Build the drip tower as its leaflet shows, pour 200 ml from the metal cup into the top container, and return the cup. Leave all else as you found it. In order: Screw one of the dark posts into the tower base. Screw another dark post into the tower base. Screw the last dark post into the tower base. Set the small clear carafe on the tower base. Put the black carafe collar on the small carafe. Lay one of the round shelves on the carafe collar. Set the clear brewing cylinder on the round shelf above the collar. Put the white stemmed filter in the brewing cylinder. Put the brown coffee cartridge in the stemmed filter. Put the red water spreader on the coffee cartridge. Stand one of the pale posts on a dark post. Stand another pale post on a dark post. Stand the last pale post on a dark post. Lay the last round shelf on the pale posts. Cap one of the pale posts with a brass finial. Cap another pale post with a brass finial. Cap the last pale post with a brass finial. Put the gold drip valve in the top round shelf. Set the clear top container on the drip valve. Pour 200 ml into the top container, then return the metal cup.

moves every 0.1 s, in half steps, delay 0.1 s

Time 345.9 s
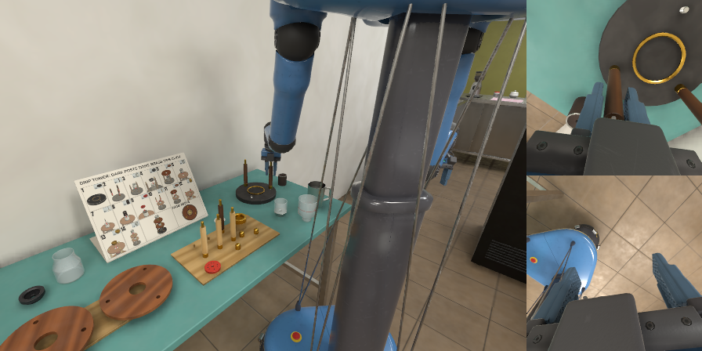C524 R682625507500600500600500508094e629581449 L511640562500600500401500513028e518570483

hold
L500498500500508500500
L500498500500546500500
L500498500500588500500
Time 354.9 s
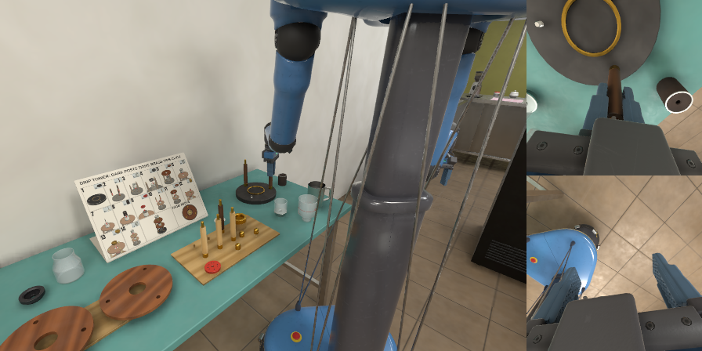C524 R682625507500600500600500508094e629581449 L512640561500600500555500584019e518570483

L498500504500610500500
L498500504500608500500
L498500504500608500500
L500500504500610500500
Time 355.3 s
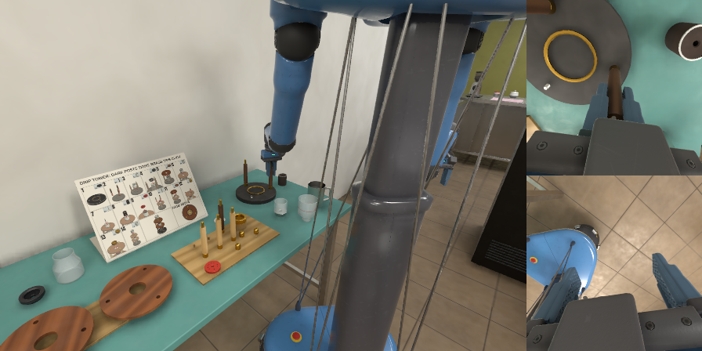C524 R682625507500600500600500508094e629581449 L511640561500600500599500515019e518570483

L500500504500610500500
L500500504500610500500
L500500504500610500500
L502500505500608500500
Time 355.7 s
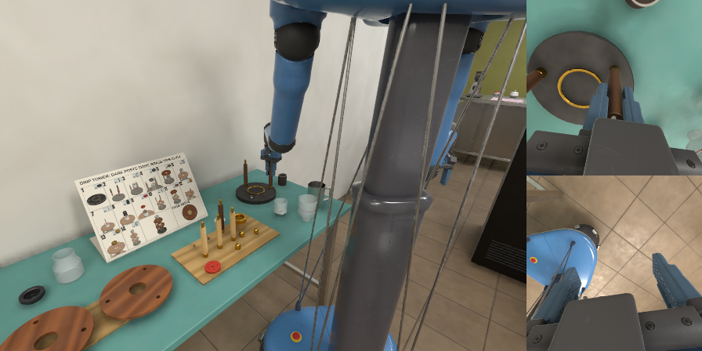C524 R681625507500600500600500508094e629581449 L511640561500600500578500437019e518570483

L503500503500608500500
L503500503500610500500
L503500503500610500500
L503500503500610500500
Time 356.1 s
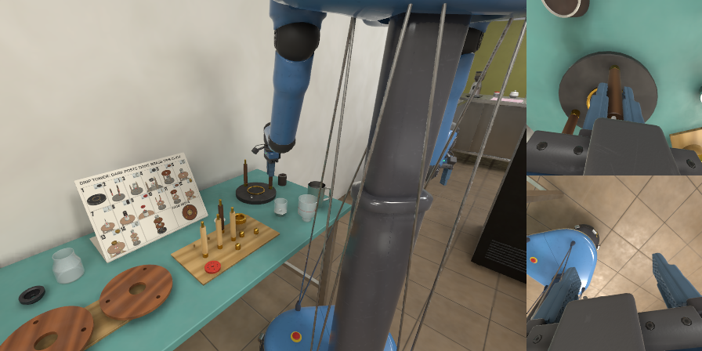C524 R681625507500600500600500508094e629581449 L511640562500600500505500400019e518570483

L504500502500610500500
L504500502500610500500
L504500502500610500500
L504500502500610500500
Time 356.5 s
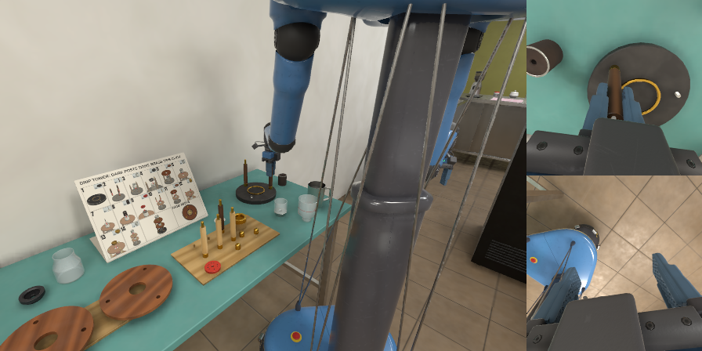C524 R681625507500600500600500508094e629581449 L511640562500600500429500429019e518570483

L503500499500602500500
L503500499500562500500
L503500499500522500500
hold
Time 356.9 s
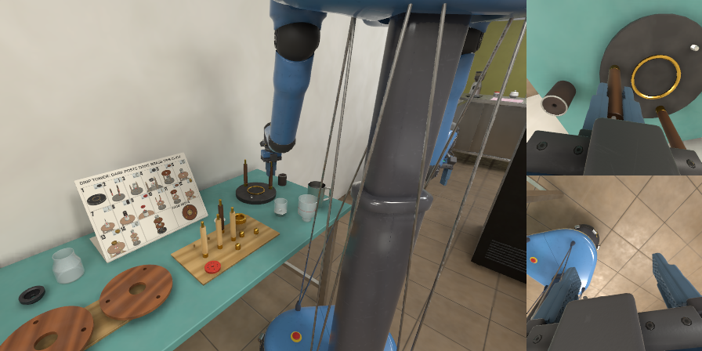C524 R682625507500600500600500508094e629581449 L511640562500600500404500471019e518570483

hold
L503500499500498500514
L503500499500498500510
hold
hold
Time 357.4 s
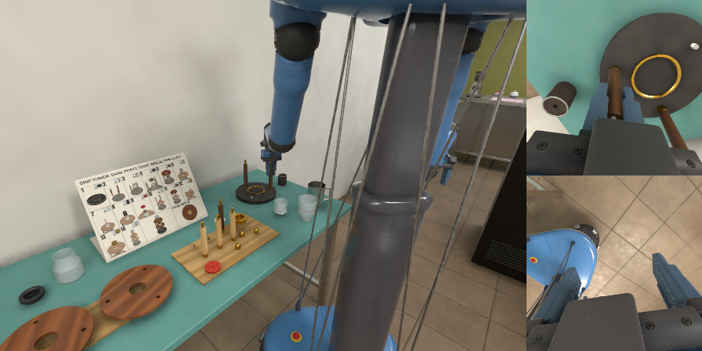C524 R682625507500600500600500508094e629581449 L511640562500600500404500471029e518570483

hold
hold
L498500499500492500500
L498500499500454500500
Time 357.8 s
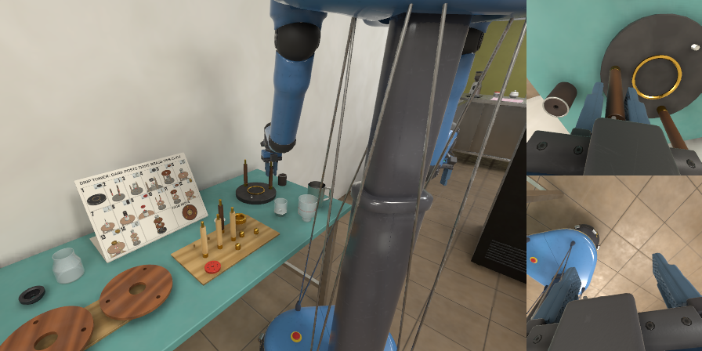C524 R682625507500600500600500508094e629581449 L511640562500600500405500468029e518570483

L500498500500412500500
L500498500500394500500
L500500500500392500500
L500500500500390500500
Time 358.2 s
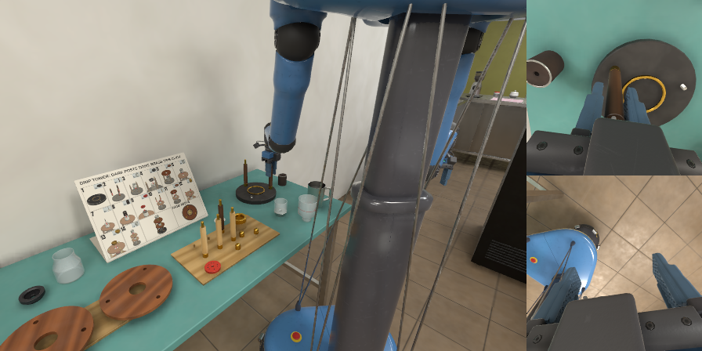C524 R682625507500600500600500508094e629581449 L511640562500600500451500413029e518570483

L500498500500390500500
L500498500500392500500
L500500500500392500500
L500500500500390500500
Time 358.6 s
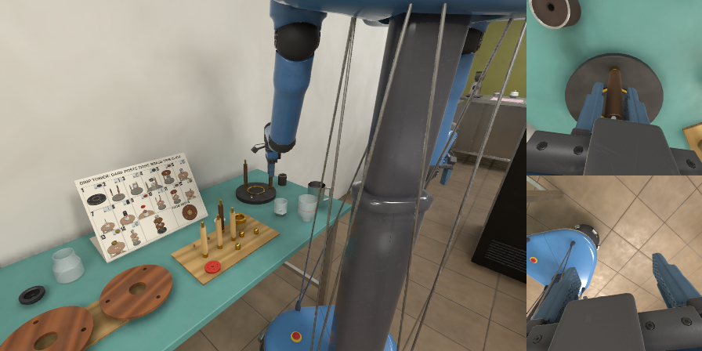C524 R682625507500600500600500508094e629581449 L511640562500600500532500405029e518570483

L500500500500390500500
L500500500500392500500
L500500500500392500500
L500498500500390500500
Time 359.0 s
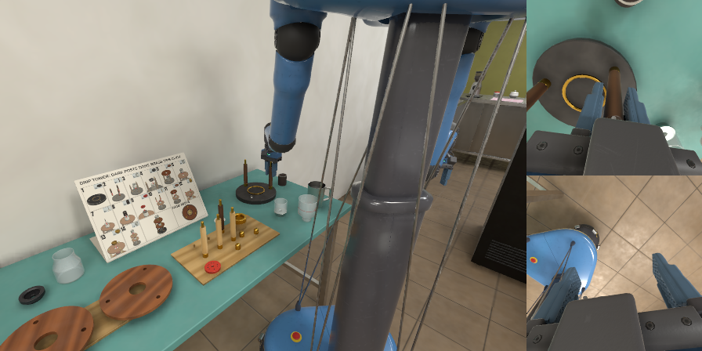C524 R682625507500600500600500508094e629581449 L511640562500600500592500460029e518570483

L500498500500390500500
L500500500500392500500
L500500500500392500500
L500500500500390500500
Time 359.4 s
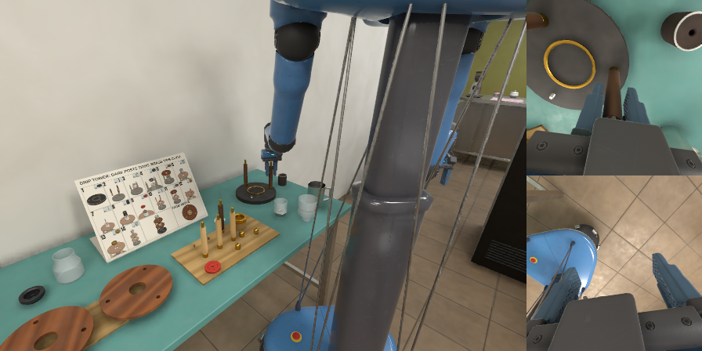C524 R682625507500600500600500508094e629581449 L511640562500600500591500541029e518570483

L501500498500390500500
L501500498500390500500
L500498500500390500500
L500498500500392500500
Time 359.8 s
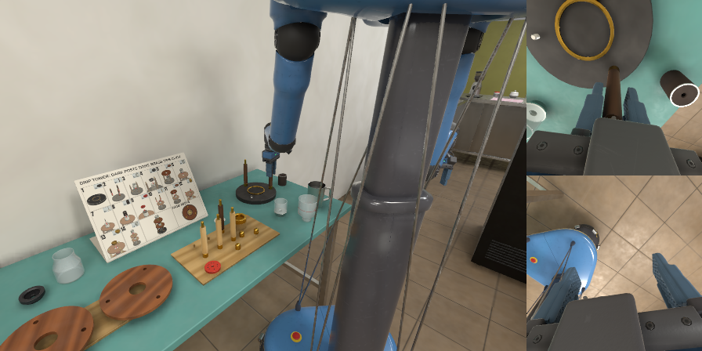C524 R682625507500600500600500508094e629581449 L511640562500600500530500595029e518570483

L500500500500392500500
L500500500500390500500
L500500500502390501500
L500500500502390501500
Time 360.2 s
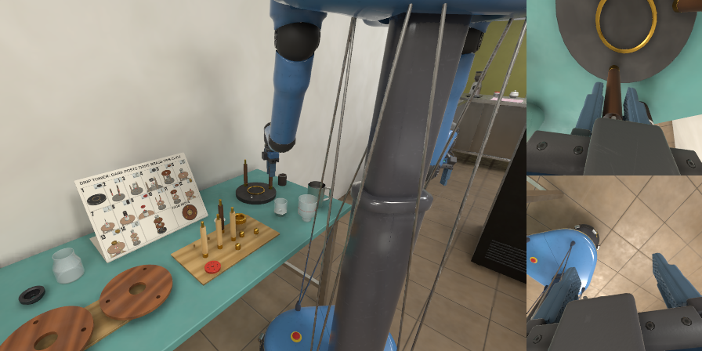C524 R682625507500600500600500508094e629581449 L511640562500600500450500586029e518570483

L500500500500392500500
L500498500500392500500
L500498500500398500500
L500500500500436500500
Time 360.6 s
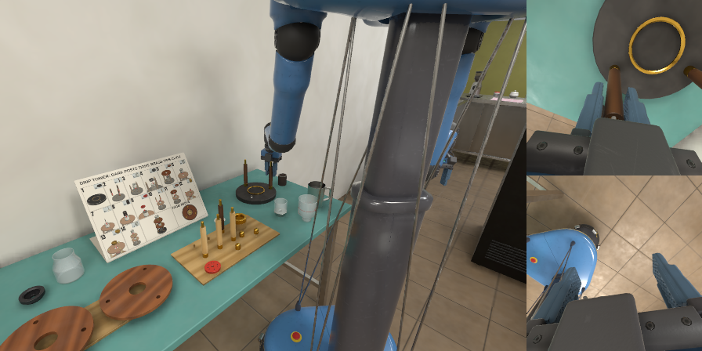C524 R682625507500600500600500508094e629581449 L511640562500600500403500523029e518570483

hold
hold
L500498500500500500471
hold
hold
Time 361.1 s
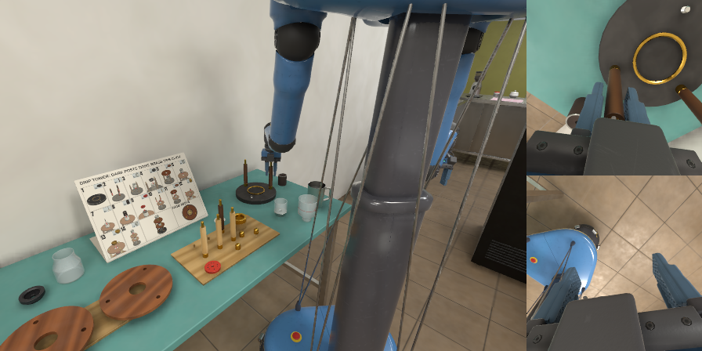C524 R682625507500600500600500508094e629581449 L511640562500600500401500513029e518570483

hold
hold
L501500498
L501500498500508500500
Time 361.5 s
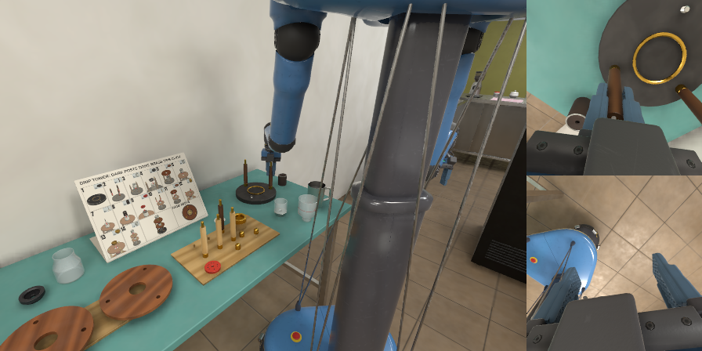C524 R682625507500600500600500508094e629581449 L511640562500600500401500514019e518570483

L501500498500546500500
L501500498500588500500
L501500498500606500500
L500500500500608500500
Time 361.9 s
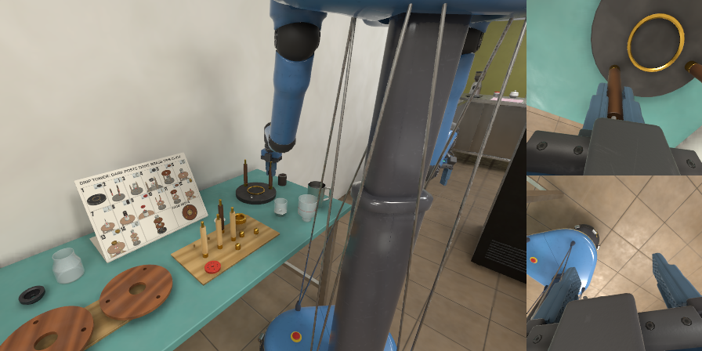C524 R682625507500600500600500508094e629581449 L512640562500600500423500564019e518570483

L498500499500608500500
L498500499500610500500
L497500501500610500500
L497500501500608500500
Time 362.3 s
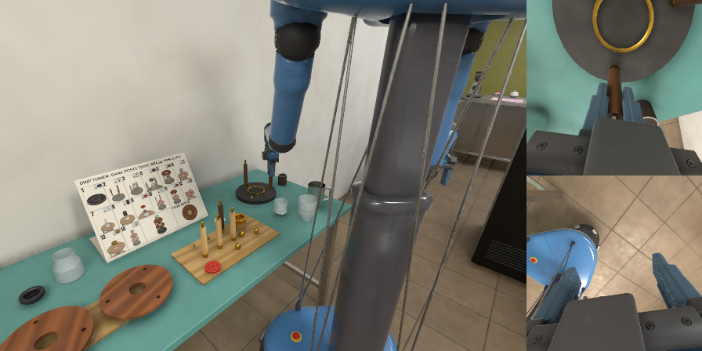C524 R682625507500600500600500508094e629581449 L512640562500600500496500600019e518570483

L497500501500608500500
L497500501500610500500
L498500504500610500500
L498500504500610500500
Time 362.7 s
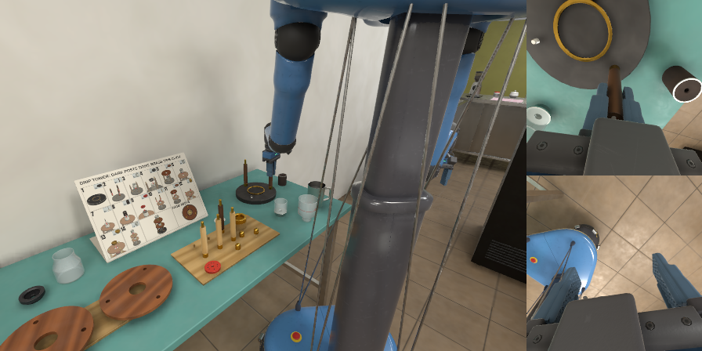C524 R682625507500600500600500508094e629581449 L512640561500600500571500570019e518570483

L498500504500610500500
L498500504500608500500
L500500504500608500500
L500500504500610500500
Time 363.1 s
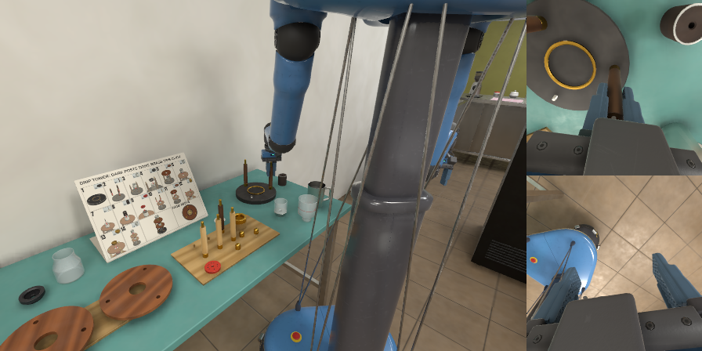C524 R682625507500600500600500508094e629581449 L511640561500600500600500495019e518570483

L500500504500610500500
L500500504500610500500
L502500505500610500500
L502500505500610500500
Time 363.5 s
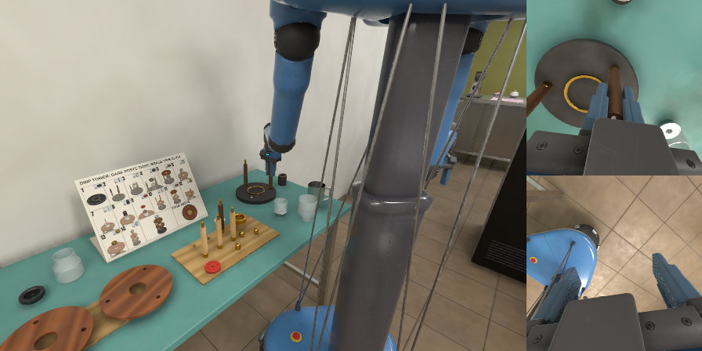C524 R681625507500600500600500508094e629581449 L511640561500600500563500422019e518570483

L503500503500610500500
L503500503500608500500
L503500503500610500500
L504500502500610500500
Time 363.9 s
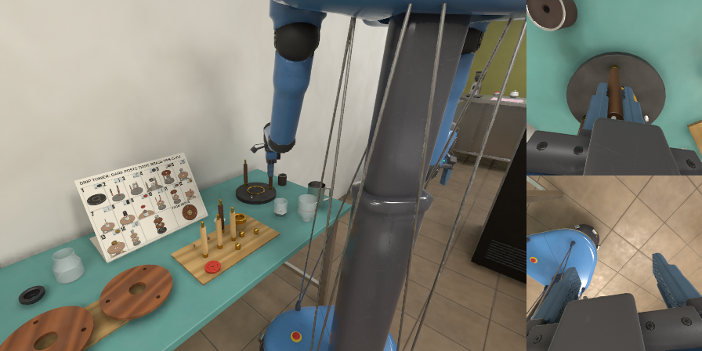C524 R681625507500600500600500508094e629581449 L511640562500600500484500401019e518570483

L504500502500610500500
L504500502500608500500
L504500500500608500500
L504500500500602500500
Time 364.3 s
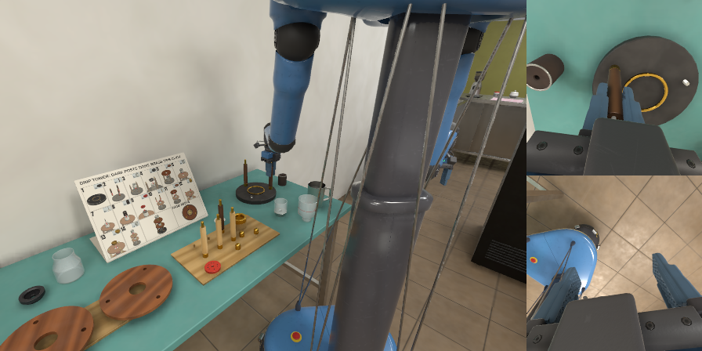C524 R681625507500600500600500508094e629581449 L511640562500600500417500445019e518570483

L503500499500564500500
L503500499500522500500
hold
hold
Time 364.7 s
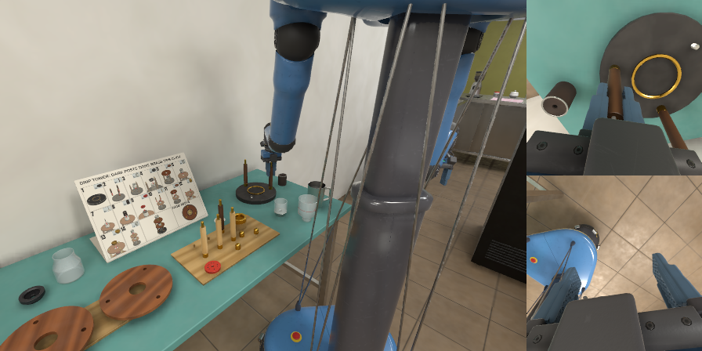C524 R682625507500600500600500508094e629581449 L511640562500600500404500471019e518570483

L500500500
hold
hold
hold
L500500500500500500515
L500500500500500500510
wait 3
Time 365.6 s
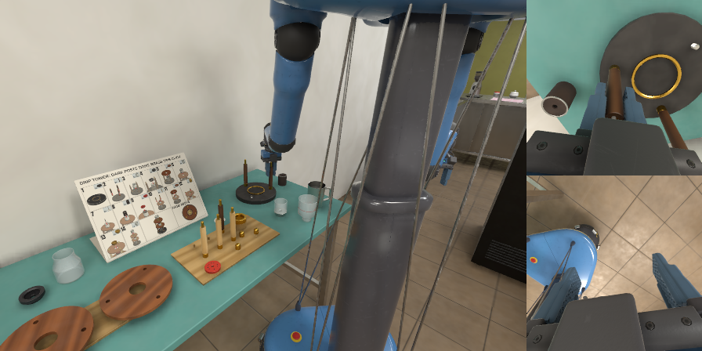C524 R682625507500600500600500508094e629581449 L511640562500600500404500471029e518570483

hold
L501498498500482500500
L501500498500440500500
L503500499500406500500
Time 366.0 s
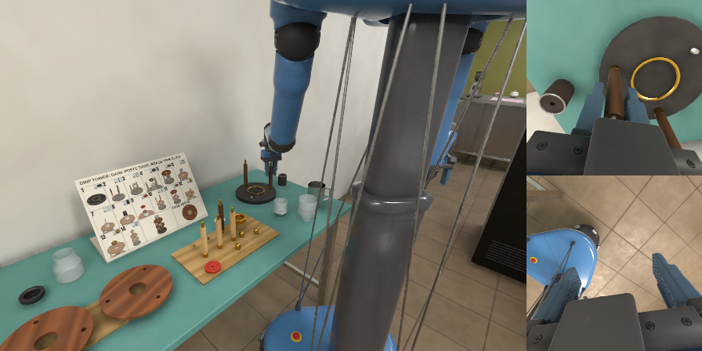C524 R682625507500600500600500508094e629581449 L511640562500600500413500451029e518570483

L502500501500394500500
L500500500500392500500
L498500499500390500500
L498500499500390500500
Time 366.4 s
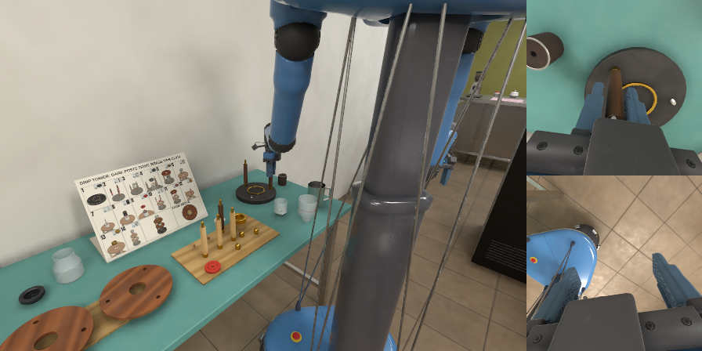C524 R682625507500600500600500508094e629581449 L511641562500600500476500403029e518570483

L500498500500390500500
L500498500500390500500
L500500500500390500500
L500500500500390500500
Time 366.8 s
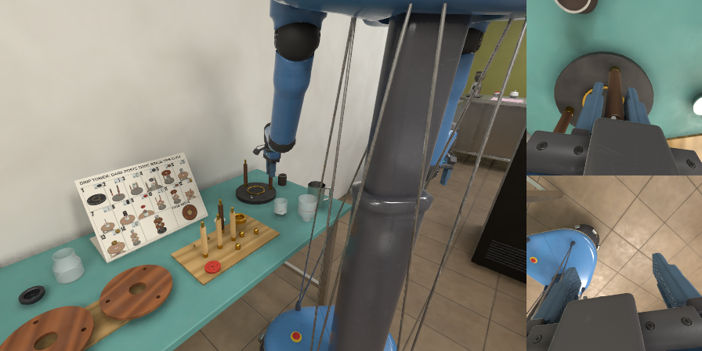C524 R682625507500600500600500508094e629581449 L511641562500600500556500417029e518570483

L500500500500392500500
L500498500500392500500
L501498498500390500500
L501500498500390500500
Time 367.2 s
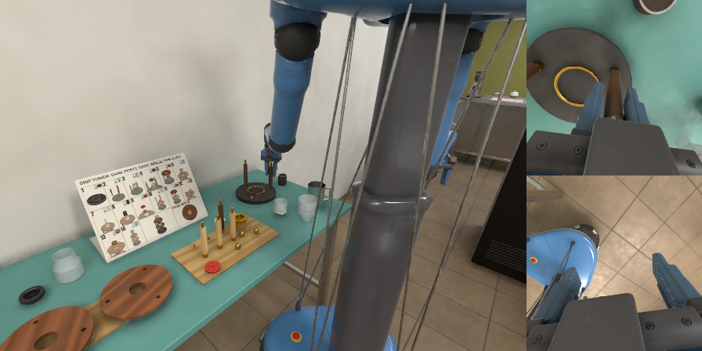C524 R682625507500600500600500508094e629581449 L511640562500600500599500486029e518570483

L500500500500392500500
L500500500500392500500
L500500500500390500500
L500500500500390500500
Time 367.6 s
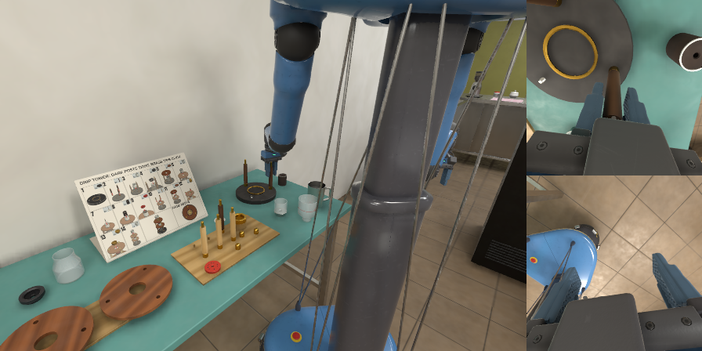C524 R682625507500600500600500508094e629581449 L511641562500600500577500564029e518570483

L500498500500390500500
L500498500500392500500
L500500500500392500500
L500500500500390500500
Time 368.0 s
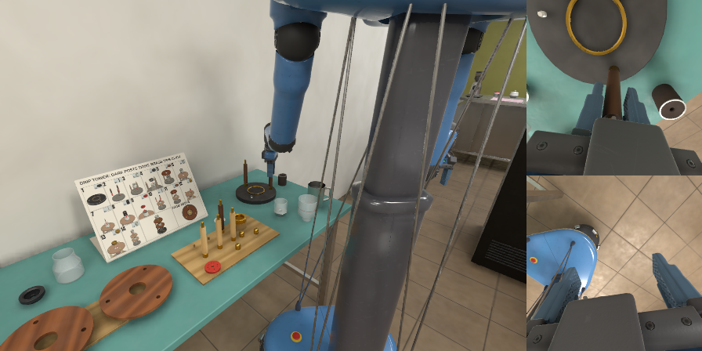C524 R682625507500600500600500508094e629581449 L511640562500600499504501600029e518570483

L500500500500390500500
L500500500502392501500
L501500498502392501500
L501500498500390500500
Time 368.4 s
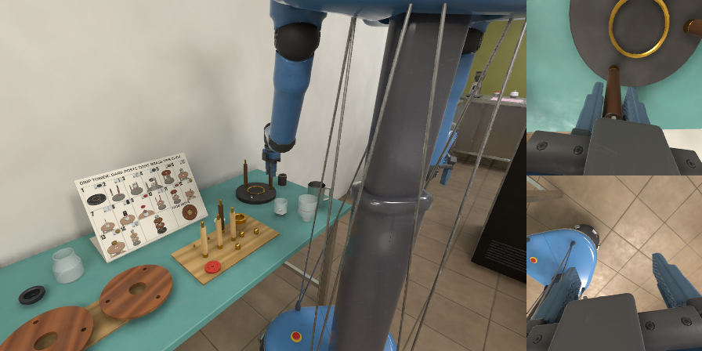C524 R682625507500600500600500508094e629581449 L511641562500600500429500570029e518570483

L500498500500390500500
L500498500500408500500
L500500500500452500500
L500500500500486500500
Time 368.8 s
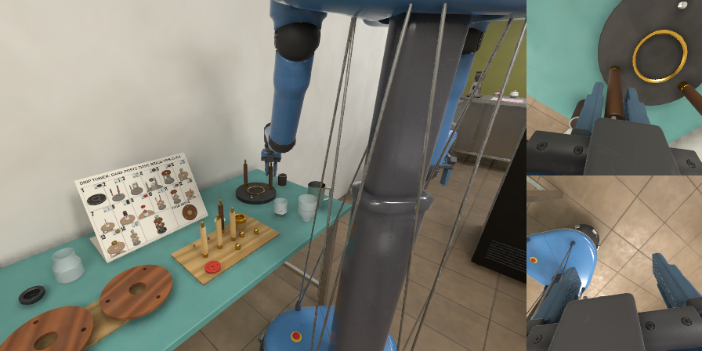C524 R682625507500600500600500508094e629581449 L511641562500600500401500514029e518570483

hold
L500498500500500500471
hold
hold
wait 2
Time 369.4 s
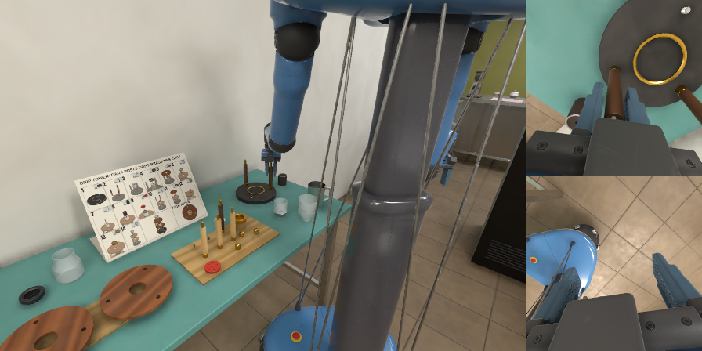C524 R682625507500600500600500508094e629581449 L511640562500600500401500513025e518570483

hold
hold
hold
L500500500500518500500
L500500500500560500500
